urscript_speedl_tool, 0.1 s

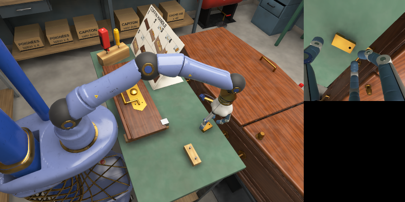R 313 755 477, 0 100 0, 85 0 52, 58, tips 0 -77 147, 15 8 146, -15 9 147. Base. Camera 809, 2 79 61, 100 -2 0

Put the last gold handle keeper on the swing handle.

speedl(in_tool([0.009, -0.008, 0.082, 0.00, 0.00, 0.00]), a=5)
rq_move(149)
set_thumb([0.000, 0.000, 0.000])
set_index([0.000, 0.000, 0.000])
set_middle([0.000, 0.000, 0.000])
set_base([0.000, 0.000, 0.00])
